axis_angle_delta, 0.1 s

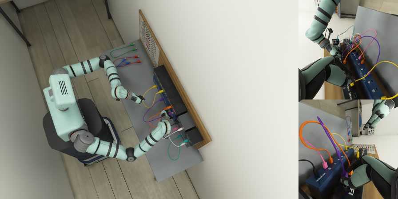R 627 -271 1090, 65 1 -76, -4 100 -2, 3, tips 14 29 104, 13 51 105, 5 38 53. L 504 -94 1122, 66 26 -70, -36 93 1, 0, tips 13 -32 104, 14 -47 106, 5 -36 63. Base. Camera 287 -608 2576, 16 31 -94, 91 -42 2

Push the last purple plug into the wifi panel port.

right position: 0.7 0.0 0.0; rotation: -0.23 0.20 0.95 1.6; gripper: 0.0; thumb: -0.1 1.1 -0.3; index: 0.2 -1.1 -0.4; middle: 0.0 0.0 0.0
left position: 0.0 0.0 0.0; thumb: 0.0 0.0 0.0; index: 0.0 0.0 0.0; middle: 0.0 0.0 0.0
base: 0.0 0.0 0.0
